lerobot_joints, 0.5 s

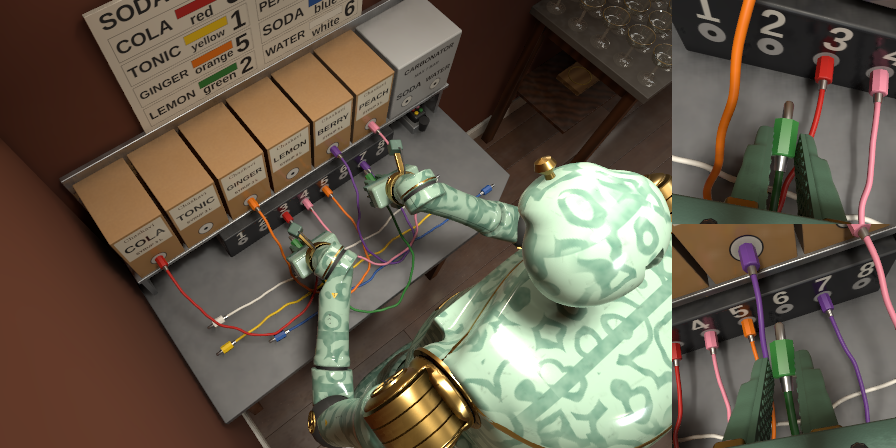R joints 22 6 -43 115 30 -123 88, 453 -71 202, 64 -7 -77, -10 -99 0, 17. L joints 11 15 -36 107 19 -88 66, 464 135 99, 64 1 -77, 0 -100 -1, 18. Torso joints 478. Base. Camera 54 369 1212, 33 -27 -90, -61 -79 2
{"right_j1.pos": 21.9, "right_j2.pos": 5.7, "right_j3.pos": -43.2, "right_j4.pos": 115.1, "right_j5.pos": 30.1, "right_j6.pos": -123.0, "right_j7.pos": 88.3, "right_grip.pos": 16, "left_j1.pos": 11.2, "left_j2.pos": 15.4, "left_j3.pos": -35.7, "left_j4.pos": 107.3, "left_j5.pos": 18.9, "left_j6.pos": -88.4, "left_j7.pos": 65.8, "left_grip.pos": 16, "t1.pos": 478.4, "forward.pos": 0.0, "left.pos": 0.0, "turn_left.pos": 0.0}

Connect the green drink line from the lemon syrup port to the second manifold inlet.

{"right_j1.pos": 29.1, "right_j2.pos": 5.9, "right_j3.pos": -46.2, "right_j4.pos": 105.1, "right_j5.pos": 31.1, "right_j6.pos": -111.9, "right_j7.pos": 82.8, "right_grip.pos": 0, "left_j1.pos": 17.5, "left_j2.pos": 17.0, "left_j3.pos": -36.8, "left_j4.pos": 91.4, "left_j5.pos": 17.8, "left_j6.pos": -73.2, "left_j7.pos": 61.6, "left_grip.pos": 0, "t1.pos": 478.4, "forward.pos": 0.2, "left.pos": 0.0, "turn_left.pos": 0.0}
